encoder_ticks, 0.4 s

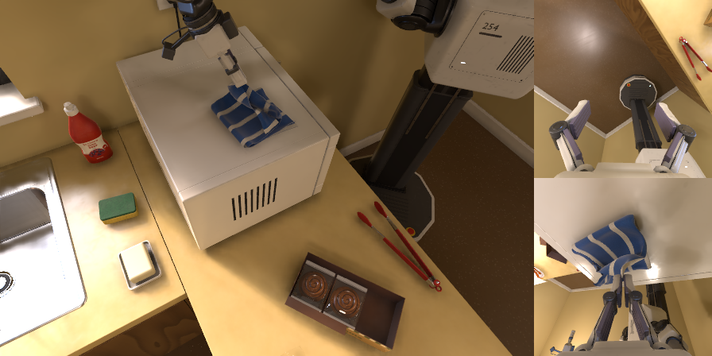R joints 140 46 42 -15 -106 33, 501 -611 374, -9 42 -90, -90 -43 -10, 3. L joints 155 0 86 0 -69 0, 565 247 400, 0 0 -100, 0 -100 0, 96. Torso joints 774. Camera 1034 -418 844, -54 -12 -84, -27 96 4
3644,2570,2522,1877,841,2425,3,3812,2050,3026,2047,1264,2048,96,774

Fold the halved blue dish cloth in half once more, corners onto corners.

3813,2629,2714,1771,895,2510,6,3811,2050,3025,2047,1263,2048,96,774
